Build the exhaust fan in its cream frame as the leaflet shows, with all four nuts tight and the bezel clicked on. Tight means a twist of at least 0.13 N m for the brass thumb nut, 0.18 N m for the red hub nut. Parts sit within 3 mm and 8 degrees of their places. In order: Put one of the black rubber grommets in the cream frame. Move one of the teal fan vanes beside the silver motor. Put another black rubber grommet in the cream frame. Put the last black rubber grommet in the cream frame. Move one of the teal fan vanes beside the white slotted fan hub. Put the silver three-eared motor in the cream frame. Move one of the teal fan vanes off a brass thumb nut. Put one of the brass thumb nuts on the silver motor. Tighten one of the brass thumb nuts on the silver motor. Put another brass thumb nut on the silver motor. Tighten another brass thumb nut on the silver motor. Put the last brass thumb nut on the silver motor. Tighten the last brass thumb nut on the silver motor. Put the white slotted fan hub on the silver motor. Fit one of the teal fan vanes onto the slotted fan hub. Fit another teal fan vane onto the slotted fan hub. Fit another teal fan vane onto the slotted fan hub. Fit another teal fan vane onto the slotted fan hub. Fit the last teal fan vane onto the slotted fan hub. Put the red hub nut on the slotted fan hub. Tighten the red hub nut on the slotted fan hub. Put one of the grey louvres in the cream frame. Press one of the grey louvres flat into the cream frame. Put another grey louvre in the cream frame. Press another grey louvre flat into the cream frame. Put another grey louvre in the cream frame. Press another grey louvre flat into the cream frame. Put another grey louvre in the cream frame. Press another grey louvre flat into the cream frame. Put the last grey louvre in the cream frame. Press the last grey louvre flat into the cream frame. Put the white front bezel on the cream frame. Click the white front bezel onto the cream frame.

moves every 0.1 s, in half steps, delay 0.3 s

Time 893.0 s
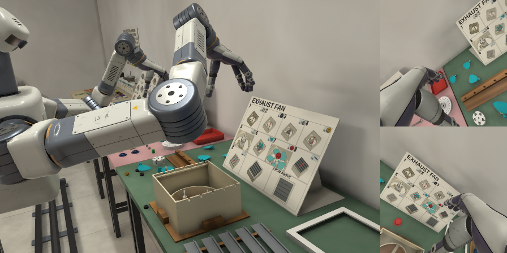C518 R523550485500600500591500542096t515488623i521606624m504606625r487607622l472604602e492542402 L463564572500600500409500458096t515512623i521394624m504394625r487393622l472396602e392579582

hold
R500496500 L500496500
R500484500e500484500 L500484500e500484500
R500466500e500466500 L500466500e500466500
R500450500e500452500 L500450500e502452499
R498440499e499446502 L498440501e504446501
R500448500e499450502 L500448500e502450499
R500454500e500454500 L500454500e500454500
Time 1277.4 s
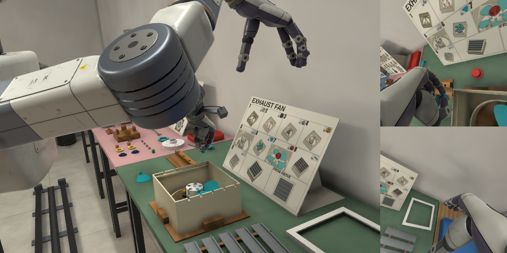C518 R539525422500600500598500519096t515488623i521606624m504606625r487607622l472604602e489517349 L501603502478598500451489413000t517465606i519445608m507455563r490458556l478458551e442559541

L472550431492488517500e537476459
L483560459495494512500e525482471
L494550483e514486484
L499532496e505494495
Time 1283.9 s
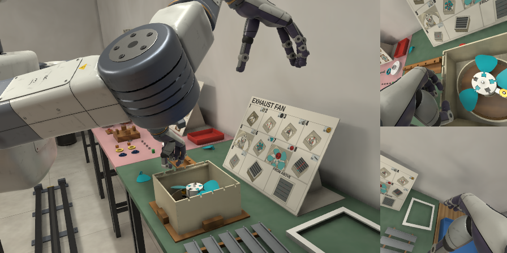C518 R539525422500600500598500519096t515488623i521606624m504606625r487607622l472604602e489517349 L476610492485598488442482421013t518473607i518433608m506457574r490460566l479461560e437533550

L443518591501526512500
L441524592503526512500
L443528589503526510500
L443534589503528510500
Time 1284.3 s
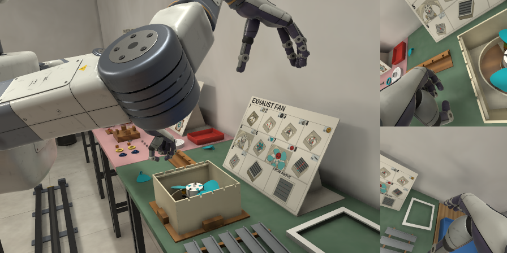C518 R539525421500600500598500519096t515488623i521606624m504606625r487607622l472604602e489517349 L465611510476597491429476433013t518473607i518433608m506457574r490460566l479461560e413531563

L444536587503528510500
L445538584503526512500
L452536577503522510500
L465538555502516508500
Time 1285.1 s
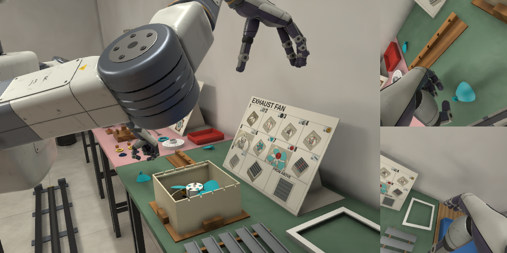C518 R539525422500600500598500519096t515488623i521606624m504606625r487607622l472604602e489517349 L443624543462592503415466459013t518473607i518433608m506457574r490460566l479461560e373535565

hold
hold
hold
L494518502498496501500
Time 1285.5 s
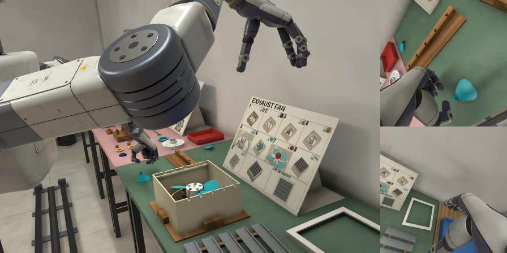C518 R539525421500600500598500519096t515488623i521606624m504606625r487607622l472604602e489517349 L442627544462592505415467460013t518473607i518433608m506457574r490460566l479461560e373535565

L488536503498494501500
L485546504
L490544503
L492536500
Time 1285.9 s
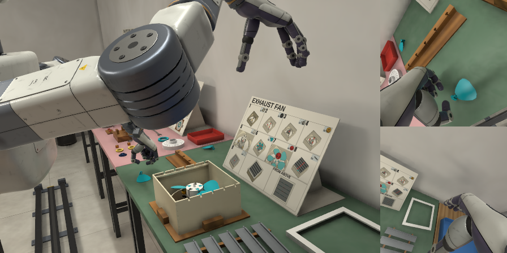C518 R539525421500600500598500519096t515488623i521606624m504606625r487607622l472604602e489517349 L442629544462592504415466459013t518473607i518433608m506457574r490460566l479461560e374535565

L496524499
L498512499
hold
hold
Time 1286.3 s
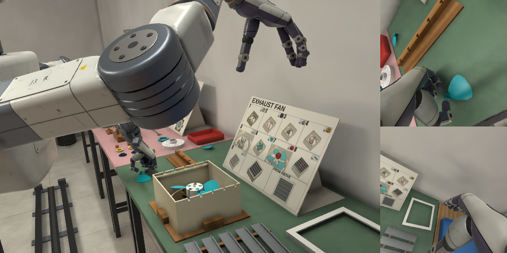C518 R539525422500600500598500519096t515488623i521606624m504606625r487607622l472604602e489517349 L440637545461592503416466458013t518473607i518433608m506457574r490460566l479461560e377536566

hold
Lt500495500i500505500
hold
Li501505500
Lt500498500i501506500
Li501506500
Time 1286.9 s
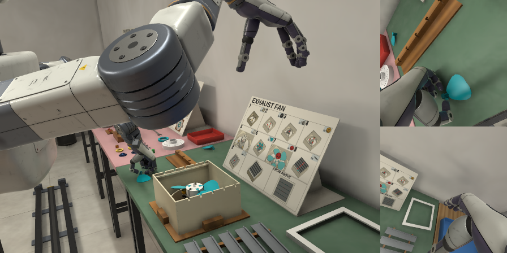C518 R539525422500600500598500519096t515488623i521606624m504606625r487607622l472604602e489517349 L439638545462592503416466458012t518472607i518434608m506457574r490460566l479461560e378536566

Lt500498500i500506500
Lt500497500i501506500
Lt500497499i501506499
Lt500500499i500502499
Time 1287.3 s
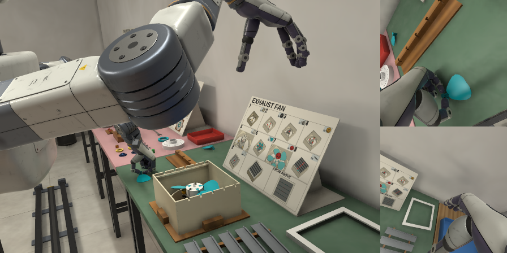C518 R539525422500600500598500519096t515488623i521606624m504606625r487607622l472604602e489517349 L439638545462592503416466458004t518467607i519442608m506457574r490460566l479461560e378536566

Lt500498498i500503497m500500499r500500499l500500498
Lt501496497i501504496m500500497r500500497
Ll501500497
Lt501495498i501505497m500500497r500500497
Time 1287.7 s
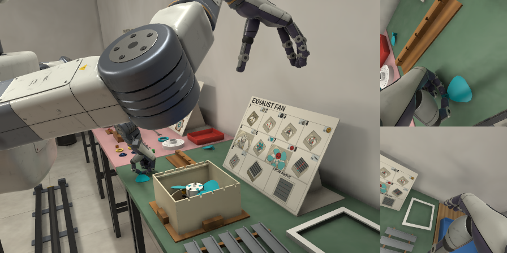C518 R539525421500600500598500519096t515488623i521606624m504606625r487607622l472604602e489517349 L439638545462592503416466458000t517466607i519446609m506457574r490460566l479461560e378536566

Lt500496499m500500497r500500497l501499498
Lm500500497l500500498
Lm500500497r500500497l500500498
hold
